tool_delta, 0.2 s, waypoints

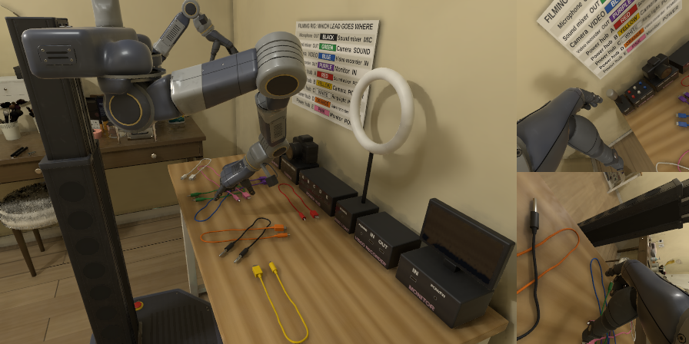R -74 488 866, -5 89 45, -97 6 -23, 72, tips 15 -12 123, 15 105 124, 6 43 75, -10 40 66, -21 39 60. L -137 153 1332, 0 100 0, -96 0 -29, 96, tips 15 12 123, 21 -106 124, 4 -106 125, -13 -107 122, -28 -104 102. Base. Camera 567, 0 43 91, 100 0 0

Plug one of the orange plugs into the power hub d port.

R539524489484514468501t500500500i500500501m500500500r500500500l500500500 L500500501500500500500 B500500500
